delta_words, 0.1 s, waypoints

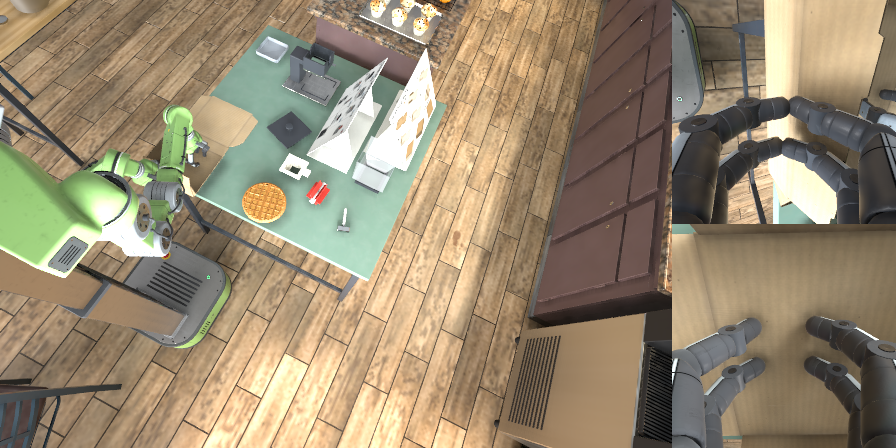R -442 1286 793, 0 100 0, -42 0 -91, 33, tips 18 -24 147, 18 25 146, -18 24 147, -18 -24 147. L -541 1234 660, 16 93 33, 40 -37 84, 0, tips 18 10 141, 18 -3 138, -18 -7 140, -18 5 138. Base. Camera 2064, 10 92 37, 99 -11 0

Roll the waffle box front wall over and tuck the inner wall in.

R down 13 near 3 cw 1 open 3i500503502m500503501r500499501 L down 1 away 1 tipaway 0 open 38t500519506i500476509m500479507r500531510 B500500500
